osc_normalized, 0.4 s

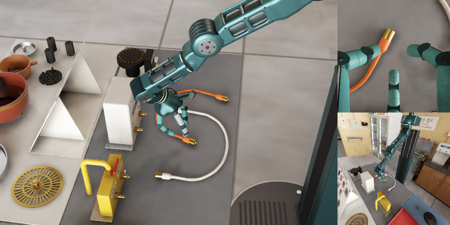R 447 37 876, -37 14 -92, 45 89 -5, 47, tips 0 -32 153, 27 16 152, -27 16 152. Base. Camera 363 1191 2070, 8 -72 -69, -100 -8 -3

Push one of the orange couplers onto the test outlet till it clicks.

[-0.013, -0.018, -0.002, -0.003, 0.005, 0.007, 0.36, 0.000, 0.000, 0.000, 0.000, 0.000, 0.000, 0.000, 0.000, 0.000, 0.000, 0.000, 0.000]
